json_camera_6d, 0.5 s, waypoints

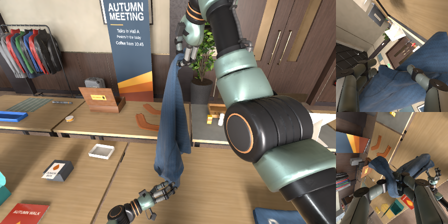R 43 -177 529, -20 43 88, 39 86 -33, 0, tips 0 -6 143, 12 8 144, -12 9 145. L 4 330 709, 83 -35 44, -38 22 90, 66, tips 0 42 146, 12 -41 146, -12 -41 147. Base. Head 6 32. Camera 1700, 0 -85 -53
{"right": {"position": [0.043, -0.177, 0.529], "rotation": [0.899, -0.281, 0.335, 0.392, 0.859, -0.330], "gripper": 0.000, "thumb": [0.000, -0.006, 0.143], "index": [0.012, 0.008, 0.144], "middle": [-0.012, 0.009, 0.145]}, "left": {"position": [0.004, 0.330, 0.709], "rotation": [0.414, 0.909, -0.052, -0.378, 0.224, 0.898], "gripper": 0.066, "thumb": [0.000, 0.042, 0.146], "index": [0.012, -0.041, 0.146], "middle": [-0.012, -0.041, 0.147]}, "base": [0.000, 0.000, 0.000], "head": [0.099, 0.551]}

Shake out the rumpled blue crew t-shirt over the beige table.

{"right": {"position": [0.043, -0.178, 0.528], "rotation": [0.899, -0.280, 0.335, 0.391, 0.859, -0.330], "gripper": 0.000, "thumb": [0.000, 0.012, 0.132], "index": [0.012, -0.008, 0.137], "middle": [-0.012, -0.007, 0.137]}, "left": {"position": [0.019, 0.323, 0.713], "rotation": [0.429, 0.900, -0.074, -0.354, 0.243, 0.903], "gripper": 0.067, "thumb": [0.000, 0.042, 0.146], "index": [0.012, -0.041, 0.147], "middle": [-0.012, -0.042, 0.147]}, "base": [0.000, 0.000, 0.000], "head": [0.099, 0.551]}
